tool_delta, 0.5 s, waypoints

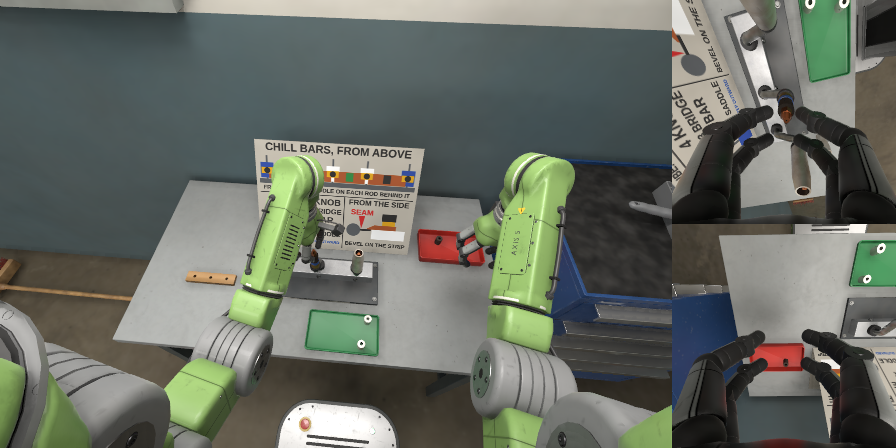R 324 618 342, 0 100 0, -100 0 8, 40, tips 18 -28 147, 18 28 147, -18 28 146, -18 -28 146. L -69 661 386, 0 100 0, -35 0 -94, 24, tips 18 20 146, 18 -20 146, -18 -20 146, -18 20 146. Base. Head 5 55. Camera 1642, 0 82 57, 100 0 0

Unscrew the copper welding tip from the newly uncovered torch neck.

R500500500t500500500i500500500m500500500r500500500 L503490500500501569501i500500500m500500500r500500500 B500500500 E500500
